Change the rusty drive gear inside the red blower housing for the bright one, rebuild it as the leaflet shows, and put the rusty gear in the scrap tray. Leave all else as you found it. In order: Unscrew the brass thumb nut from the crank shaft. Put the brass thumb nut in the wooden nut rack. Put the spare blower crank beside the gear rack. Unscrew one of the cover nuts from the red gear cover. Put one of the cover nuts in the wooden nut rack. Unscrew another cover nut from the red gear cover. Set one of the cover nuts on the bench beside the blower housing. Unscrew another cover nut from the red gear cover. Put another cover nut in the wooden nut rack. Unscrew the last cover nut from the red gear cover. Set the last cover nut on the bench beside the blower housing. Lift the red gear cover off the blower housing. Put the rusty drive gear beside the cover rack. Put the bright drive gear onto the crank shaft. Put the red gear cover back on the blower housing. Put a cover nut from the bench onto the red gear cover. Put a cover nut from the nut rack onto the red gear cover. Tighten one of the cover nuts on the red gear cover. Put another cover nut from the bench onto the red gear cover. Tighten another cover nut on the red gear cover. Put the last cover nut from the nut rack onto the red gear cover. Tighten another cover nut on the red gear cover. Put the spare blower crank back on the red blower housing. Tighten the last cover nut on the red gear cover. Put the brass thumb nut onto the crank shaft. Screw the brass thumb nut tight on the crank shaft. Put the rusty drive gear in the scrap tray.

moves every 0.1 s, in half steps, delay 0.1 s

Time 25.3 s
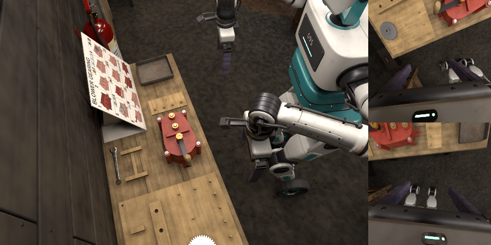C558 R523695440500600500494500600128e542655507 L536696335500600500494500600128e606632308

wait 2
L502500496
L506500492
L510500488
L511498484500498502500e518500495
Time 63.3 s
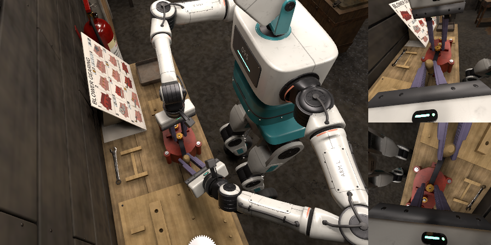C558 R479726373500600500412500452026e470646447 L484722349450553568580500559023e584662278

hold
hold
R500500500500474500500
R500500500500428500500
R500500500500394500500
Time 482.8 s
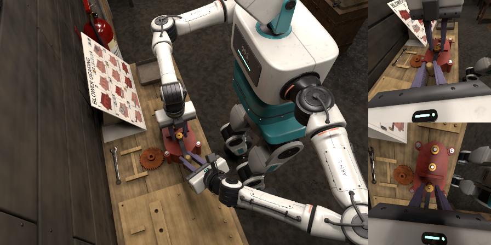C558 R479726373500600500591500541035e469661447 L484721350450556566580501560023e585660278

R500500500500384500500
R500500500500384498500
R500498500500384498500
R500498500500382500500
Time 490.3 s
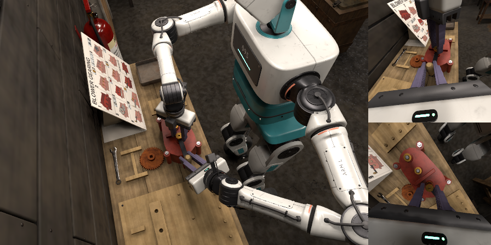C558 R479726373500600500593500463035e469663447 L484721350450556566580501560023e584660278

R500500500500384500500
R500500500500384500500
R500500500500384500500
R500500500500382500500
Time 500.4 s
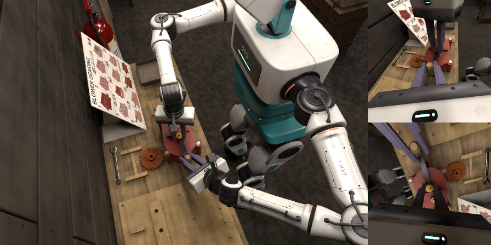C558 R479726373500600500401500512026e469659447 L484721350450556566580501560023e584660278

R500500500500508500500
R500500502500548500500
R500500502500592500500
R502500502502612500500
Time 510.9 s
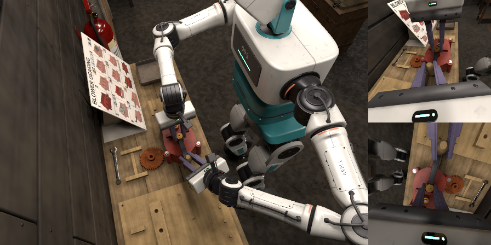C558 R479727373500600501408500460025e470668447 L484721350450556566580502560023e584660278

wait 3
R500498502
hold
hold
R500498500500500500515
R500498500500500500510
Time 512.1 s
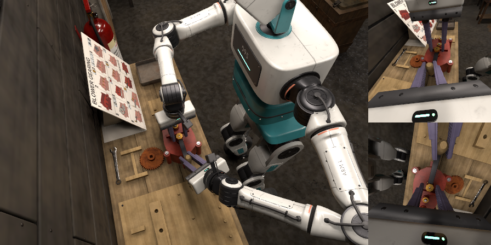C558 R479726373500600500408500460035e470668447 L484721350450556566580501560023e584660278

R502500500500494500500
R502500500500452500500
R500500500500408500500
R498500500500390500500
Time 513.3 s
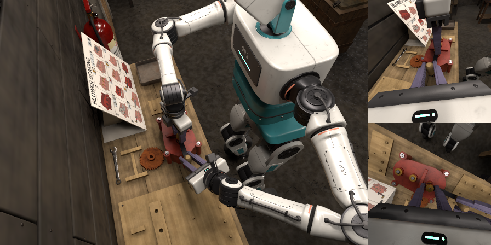C558 R479726373500600500565501424035e469663447 L484721350450556566580502560023e584660278

R500500500500386498500
R500500500500386498500
R500500500500386500500
R500500500500386500500
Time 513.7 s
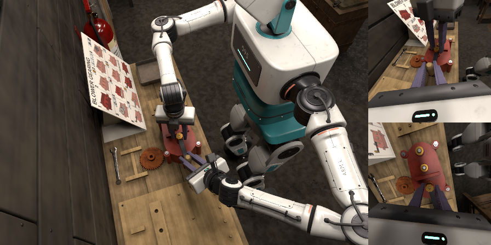C558 R479726373500600500600500500035e469662447 L484721350450556566580502560023e584660278

R500500500500386500500
R500500500500386500500
R500500500500386500500
R500500500500386500500
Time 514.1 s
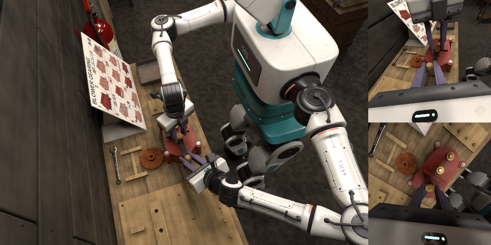C558 R479726373499600500565500576035e469661447 L484721350450556566580502560023e584660278

R500500502500386500500
R500500502500386500500
R500500500502386500500
R500500500502386500500
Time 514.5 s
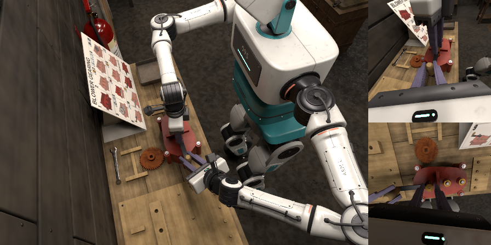C558 R479726373500600500484500599035e469660448 L484721350450556566580502560023e584660278

R500500498500386500500
R500500500500386500500
R500500500500394500500
R500500500500434500500
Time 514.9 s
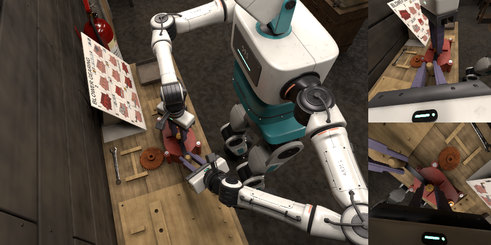C558 R479726373500600500415500552035e469659448 L484721350450556566580502560023e584660278

hold
R500500500500496500500
hold
hold
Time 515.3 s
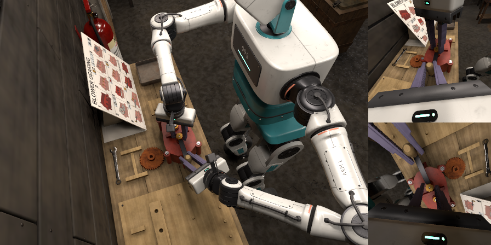C558 R479726373500600500403500525035e469659448 L484721350450556566580502560023e584660278

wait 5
R500500500500500500465
hold
hold
hold
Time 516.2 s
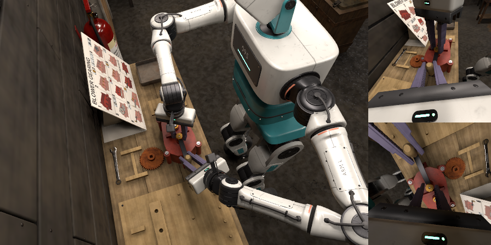C558 R479726373500600500403500525026e469659448 L484721350450556566580502560023e584660278

hold
hold
R500500500500526500500
R500502500500572500500
R500502500500604500500
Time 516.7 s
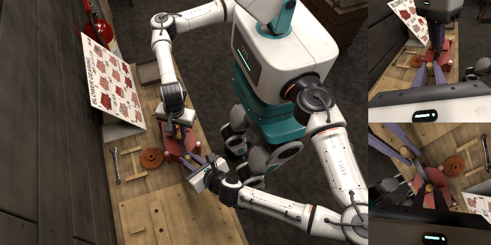C558 R479726373500600500408500539025e469659448 L484721350450556566580502560023e584660278

R500502500500614500500
R500502500500614500500
R500502500500614498500e500510500
R500502500500614498500 Le498498500
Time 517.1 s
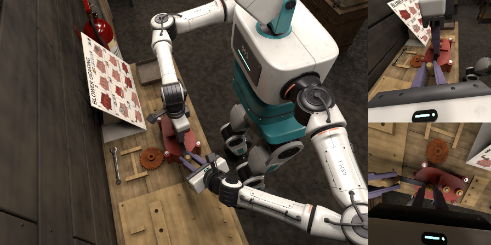C558 R479727373499600500469500595025e469659447 L484721350450556565580502560023e584660278

R500502500500614500500e502512502
R500502502500614500500 Le498494500
R500502502498614500500e499508506 L500500500
R500502502500614500500 Le504508501
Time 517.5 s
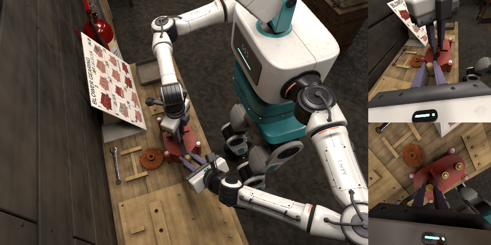C558 R479727373500600500552500586025e469662447 L484721350450556566580502560023e584659278

R500502502500614500500
R500502502500616500500
R500502502500616498500
R500502502500614498500
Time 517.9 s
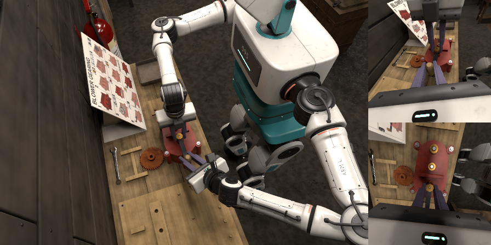C558 R479727373499600499599501516025e469663447 L484721350450556566580502560023e584660278

R502502502500614498500
R500502502500616500500
R500500500500616500500
R498500500500618500500 L502502500500498498500
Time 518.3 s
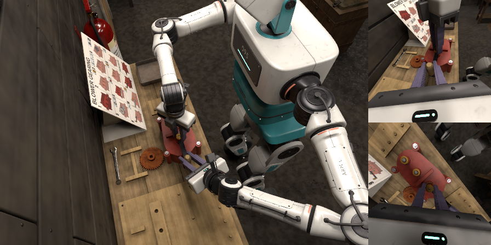C558 R479727373500600500577500436026e469664447 L484720350450556566580502560023e584660278

R498500500500616500500
R498500502500616500500
R500500502500618500500
R500500502500616500500
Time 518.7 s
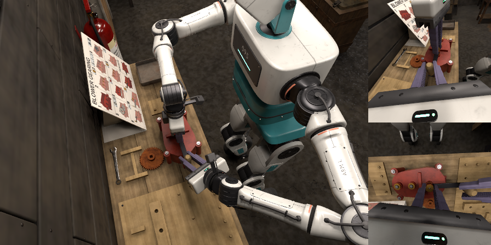C558 R479727373500600500501500400026e470665447 L484720350450556566580502560023e584660278

R500500502500616500500
R500500502500616500500
R502500502500618500500
R502500500500590498500
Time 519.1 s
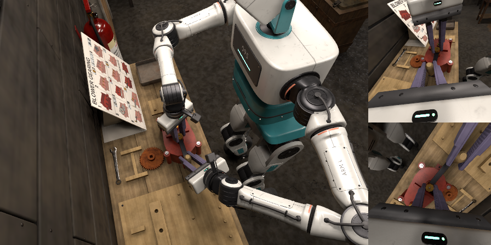C558 R478727373499600500424499435026e470667447 L484721350450556566580502560023e584660278

R502500500500544498500
hold
hold
R502500500500502500520 L500500500500500498537
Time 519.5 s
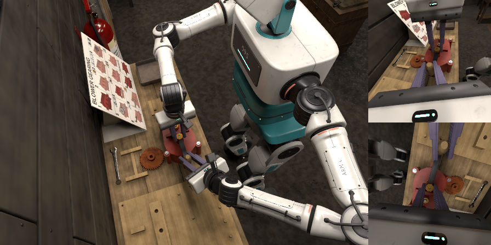C558 R479727373500600500409500459026e470668447 L484720350450556566580502560023e584660278

hold
hold
hold
L500500500
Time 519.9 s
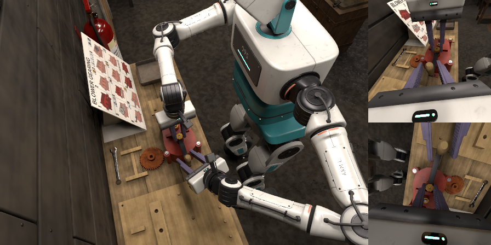C558 R479727373500600500408500460032e470668447 L484721350450557566580501560057e584660278

hold
R498496500 L503498496
R498476500 L514488480502500500500
R494454497500492500500 L529474463506500503500
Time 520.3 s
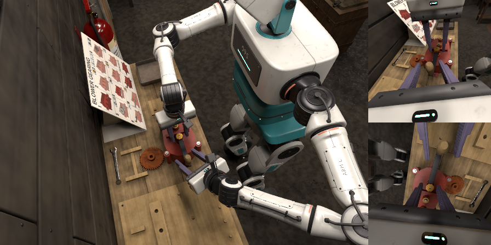C558 R479726373500600500408500460046e470668447 L485720349450557566580501560060e584660278

R472456489500458500500 L541456445506500503500
R444470481500424500500 L547442436506500501500
R431490479500406500500e503460484 L542440441
R429504478500400500500 L535444454
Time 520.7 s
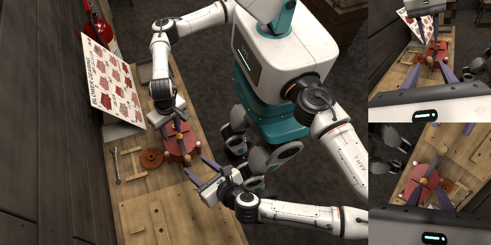C558 R471718370501600500430500428046e470662445 L494710337449553568580500560060e599657281

R427508476500400502500 L527456464
R427510476500400502500 L519468473
R433528477498408502500 L511480484
R443558481498422502500 L505492493
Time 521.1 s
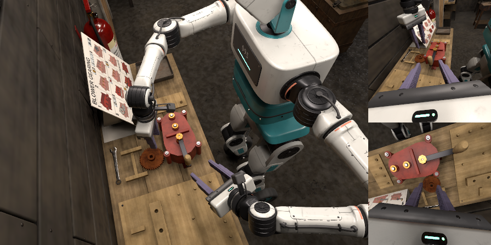C558 R455720365501600501498501400046e472658438 L499701329449553568580500560060e608656284

R461580489500446502500
R483586495500476502500
R496576497
R498558500
